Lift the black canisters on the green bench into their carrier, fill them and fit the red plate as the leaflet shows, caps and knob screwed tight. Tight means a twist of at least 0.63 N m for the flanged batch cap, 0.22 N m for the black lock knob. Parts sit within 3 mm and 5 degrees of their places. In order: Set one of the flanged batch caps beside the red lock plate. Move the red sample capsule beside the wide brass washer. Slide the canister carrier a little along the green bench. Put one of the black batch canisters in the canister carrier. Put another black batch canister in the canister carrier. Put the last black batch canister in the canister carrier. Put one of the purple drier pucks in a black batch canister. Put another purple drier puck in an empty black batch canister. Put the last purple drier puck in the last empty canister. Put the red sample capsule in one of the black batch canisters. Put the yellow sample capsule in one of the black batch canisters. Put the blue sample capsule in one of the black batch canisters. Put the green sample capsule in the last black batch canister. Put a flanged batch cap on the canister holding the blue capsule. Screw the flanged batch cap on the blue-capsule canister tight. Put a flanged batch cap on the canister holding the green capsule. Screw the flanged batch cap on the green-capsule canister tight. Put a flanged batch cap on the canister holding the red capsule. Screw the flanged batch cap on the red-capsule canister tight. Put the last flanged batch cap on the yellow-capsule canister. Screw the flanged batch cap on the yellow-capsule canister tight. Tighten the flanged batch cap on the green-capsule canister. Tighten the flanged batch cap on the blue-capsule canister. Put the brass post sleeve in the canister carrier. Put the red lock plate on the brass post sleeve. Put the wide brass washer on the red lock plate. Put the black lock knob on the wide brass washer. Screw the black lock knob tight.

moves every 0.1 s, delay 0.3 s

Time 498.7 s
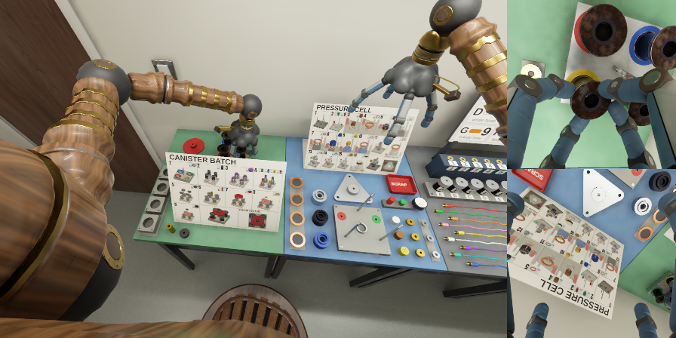C555 R605619384500600500405500531195t500390679i609500679m500609679r391500679e641589294 L485694413483598514424478561035t500525674i531488678m487470677r468513678e410579366

L500500500500500499500t500506501i506502500m503495501r492497500
L500501500t500510504i511505502m509493503r493492501
Lt500511504i512513502m511493502r495491500
Lt500508504i509514502m511495502r498492501
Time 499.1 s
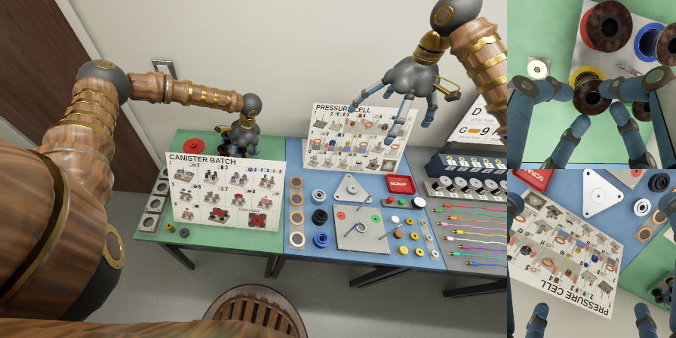C555 R605619385500600500405500531195t500390679i609500679m500609679r391500679e641589296 L485693413485598512424480562040t500527673i531485676m483467675r465513678e409579367

L500497498t500505502i503508501m508497501r499495500
L500487498t500503501i499503500r499497500
L500475500500498500500t500502501r500498500e501487502
L500470505499490498500i499500500m501499500e501486502
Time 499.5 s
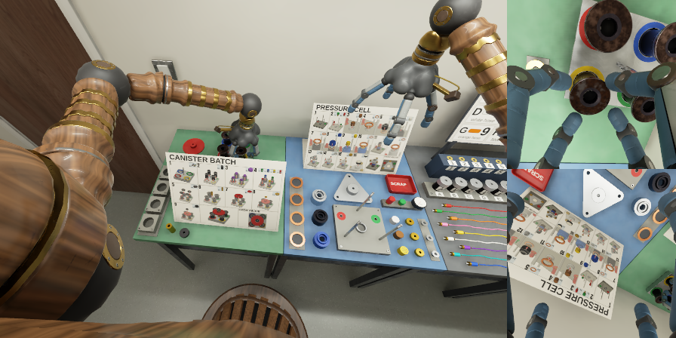C555 R605619385500600500405500531195t500390679i609500679m500609679r391500679e641589295 L486693413485598513424480562060t500539678i543499678m496460678r459503679e409579366

L501471510497481497500r500499500e504494502
L501479517497475496500e506500502
L502486522498473495500
L502492525498472495500
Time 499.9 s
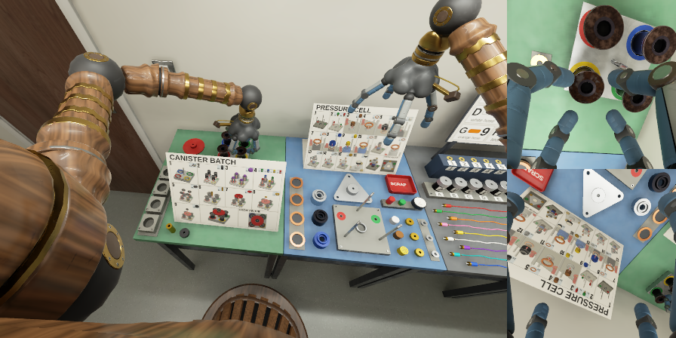C555 R605619385500600500405500531195t500390679i609500679m500609679r391500679e641589295 L486683415486598510417482554063t500541679i542500678m499459678r458501679e408573367

L502497525499471494500
L502503524500472494500e512512502
L502509522501475495500
L501515517501478496500
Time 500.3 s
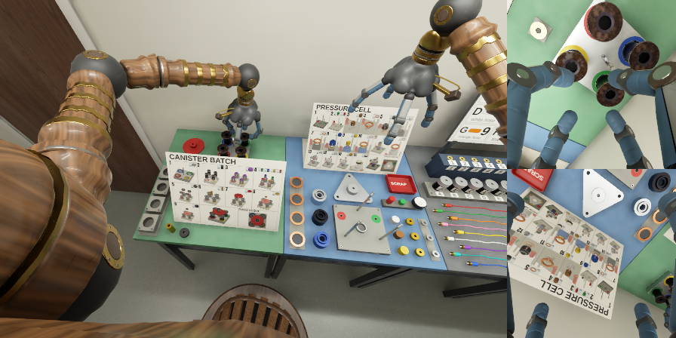C555 R605618385500600500405500531195t500390679i609500679m500609679r391500679e641589295 L487677424491600501402491515064t500541679i542500679m500458678r459500679e410576367

L501520511501482496500
L500514504502490498500
hold
hold
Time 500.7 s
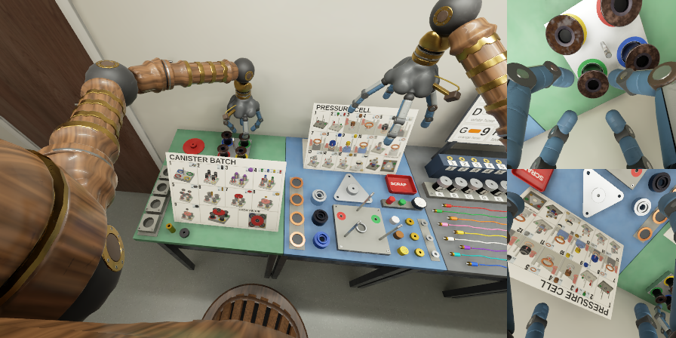C555 R605619385500600500405500531195t500390679i609500679m500609679r391500679e641589295 L488683434498600499403498477064t500541679i542500679m500458678r459500679e414583367

L500498499
L501500499499501501500t500501500i501500500m500499500r499500500
L503506499497501509500
L505511500495500517500t500501500
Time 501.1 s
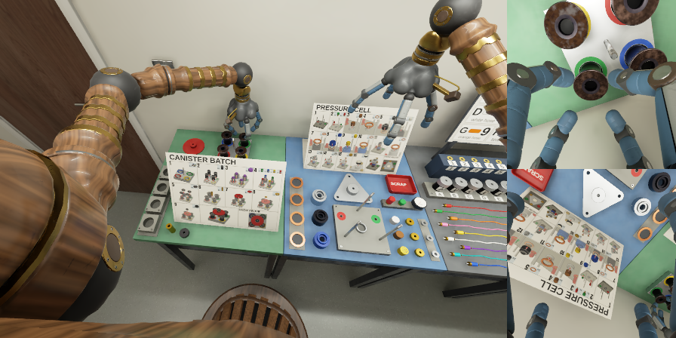C555 R605619384500600500405500531195t500390679i609500679m500609679r391500679e641589295 L488685434499600500404499472064t500541679i542500679m500458678r459500679e414584367

L505512500497500513500
L502513498499500505500e525506503
L498511497
L498507498t500497500i498500500m500502500r503500500
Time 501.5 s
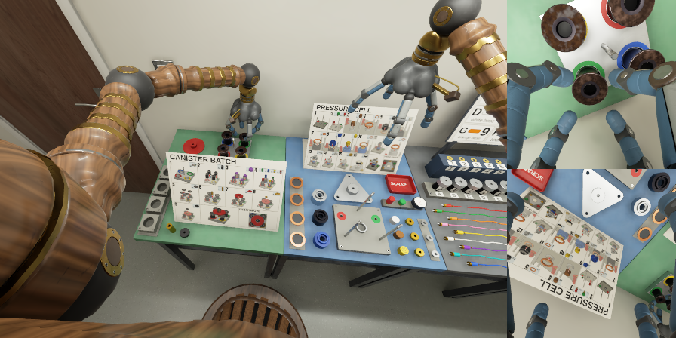C555 R605619385500600500405500531195t500390679i609500679m500609679r391500679e641589295 L489689435485599495405484473065t500542679i543500679m500457678r458500679e429585370

L499504499t500495500i496500500m500504500r505500500
Lt500495500i496500500r505500500
Lt500495500i496500500m500504500r505500500
Lt500495500i496500500m500504500r505500500
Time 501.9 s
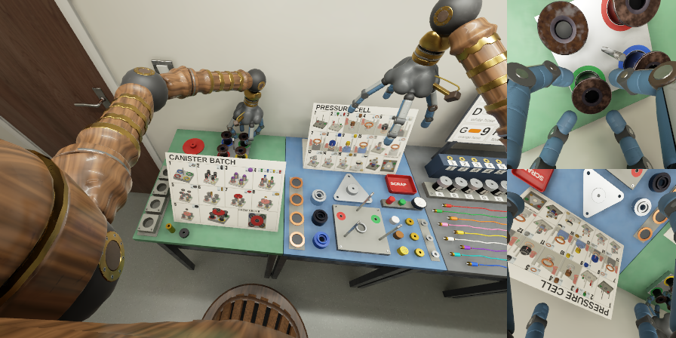C555 R605619384500600500405500531195t500390679i609500679m500609679r391500679e641589295 L488693434482598494406481473063t500541679i542500679m500458678r459500679e430586370

Lt500495500i496500500m500504500r505500500
Lt500499500i496500500m500504500r505500500
Li495500500m500504500r500500499
Li501500500m500504500r500500499
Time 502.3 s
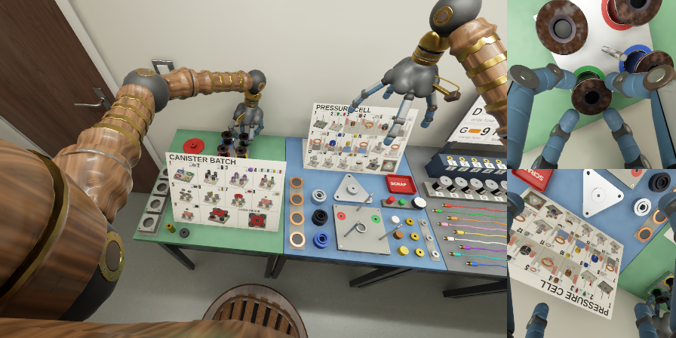C555 R605619384500600500405500531195t500390679i609500679m500609679r391500679e641589295 L489693435482598495406481473052t500535679i537500679m500463679r465500679e430586370

Lt500498499i498500499m501501500r504500499
Lt500489496i486500494m501512495r517500494
Lt500480491i473500487m500525487r529500486
Lt500476487i465500481m500533481r536500479
Lt500481489m500530482r535500480
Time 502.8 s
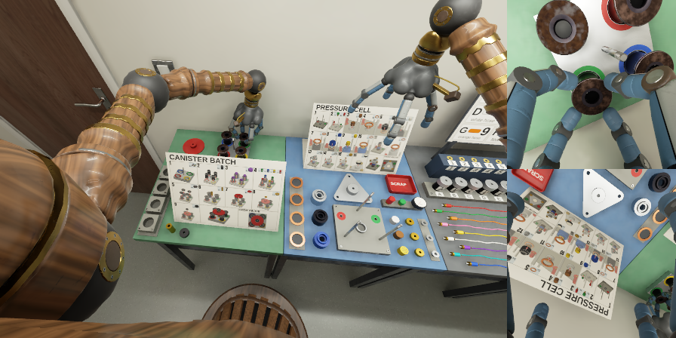C555 R605619384500600500405500531195t500390679i609500679m500609679r391500679e641589295 L489693435482598495405482473048t500534679i536500679m500466679r465500679e430586370

Li467499482m501529484r534500481
L499501499
L497504498t500480489
L495508497m500528484
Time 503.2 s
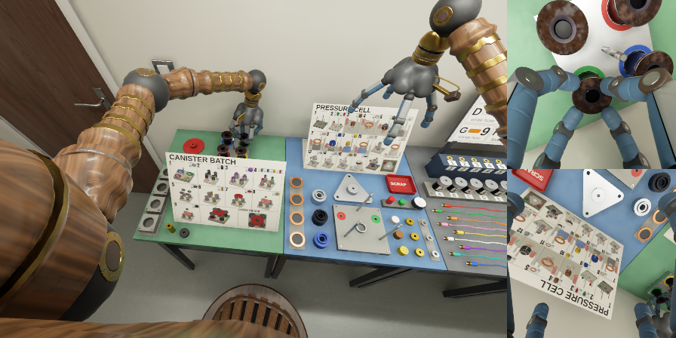C555 R605619385500600500405500531195t500390679i609500679m500609679r391500679e641589295 L489693435482598494406481473038t500528677i533501678m500470677r468501678e430586370

L494513497
L493517497
L493520497
L492523496
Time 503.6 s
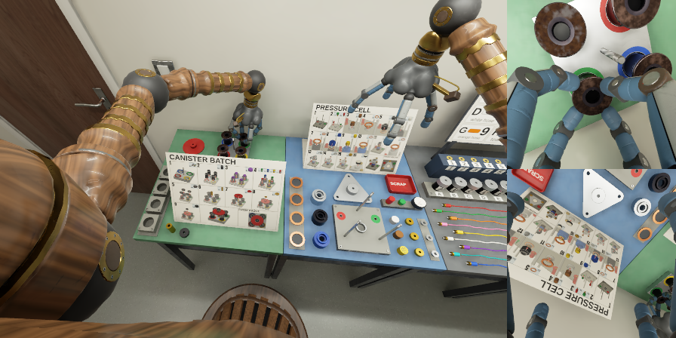C555 R605619385500600500405500531195t500390679i609500679m500609679r391500679e641589296 L488694435482598495406481473038t500528677i534500678m499471677r468500678e430587370

L492523496500500499500
hold
hold
hold
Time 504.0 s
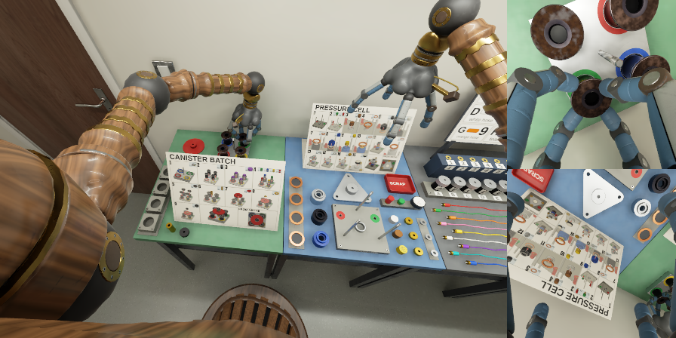C555 R605619386500600500405500531195t500390679i609500679m500609679r391500679e640589297 L486695436480598495406480473036t500526676i534499678m499471676r468499678e430588371

L493523497500508498500
L493523497500516498500
L493522497499518498500e495508497
L492522498499519498500e496508498
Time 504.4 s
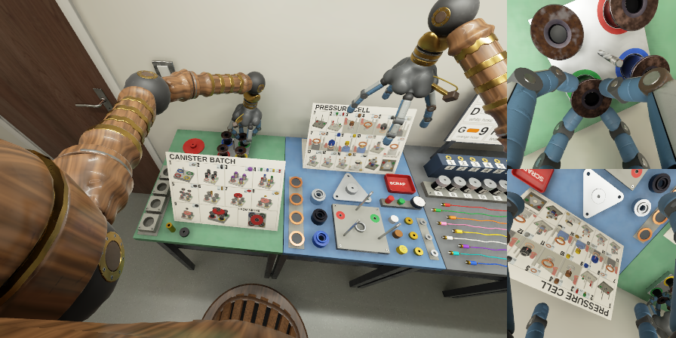C555 R605619386500600500405500531195t500390679i609500679m500609679r391500679e640589298 L486695436480598496405480477036t500527675i533498677m498471676r467499678e430588371

L492522499500519498500e493508497
L492522499500518498500
L493522499499513498500t500484492i471508485r537496480
hold
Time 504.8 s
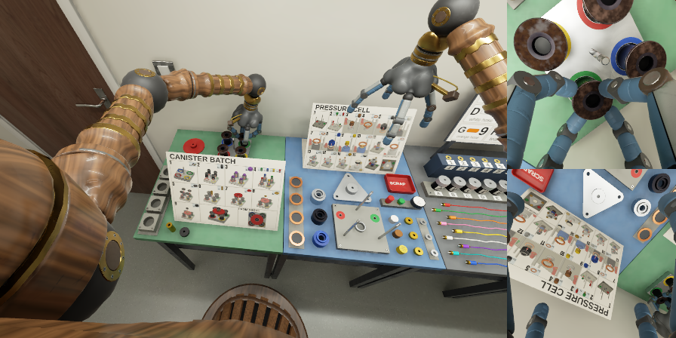C555 R605619386500600500405500531195t500390679i609500679m500609679r391500679e640589298 L486695436479598501402479503036t500526675i530492675m491470676r465504679e428586372

hold
hold
L493521499499510497500
L493521499498518497500
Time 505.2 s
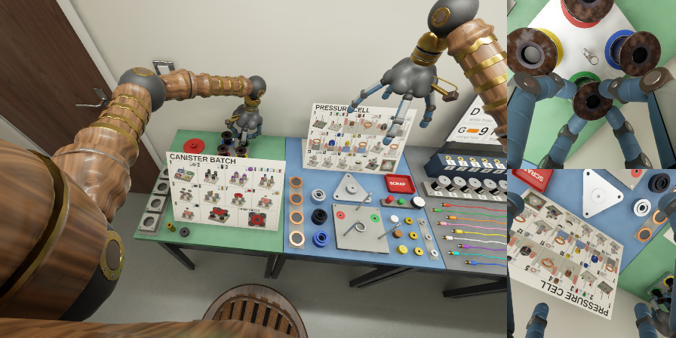C555 R605619386500600500405500531195t500390679i609500679m500609679r391500679e640589298 L486695436479598503403479512035t500526674i530492676m491471675r465504679e428586372

L493521499498520497500
L494521499498519498500
L494520499498513498500e497508498
L495520499
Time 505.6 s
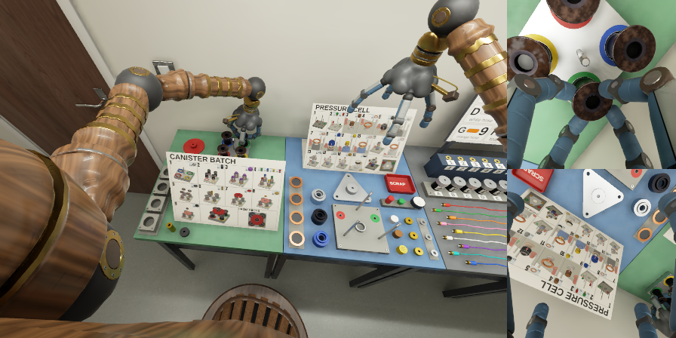C555 R605619386500600500405500531195t500390679i609500679m500609679r391500679e640589298 L486695437480598508407479529035t500525673i528488676m488471675r466507679e425585372

hold
hold
L495520499496510497500
L495520499496517497500
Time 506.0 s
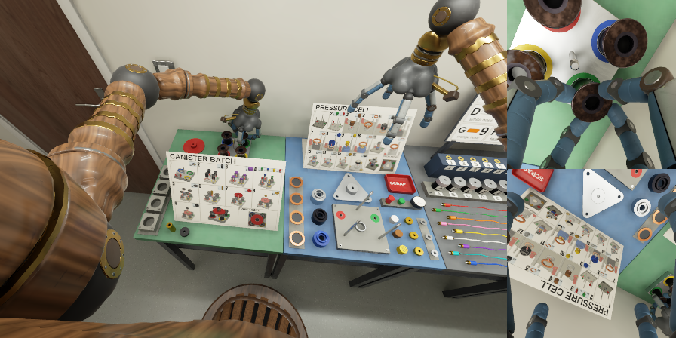C555 R605619386500600500405500531195t500390679i609500679m500609679r391500679e640589298 L486695437480597510410478537034t500525673i527487675m486471675r466508679e425584372

L495520499497519497500
L495520499497518497500
L496519498497512498500
hold
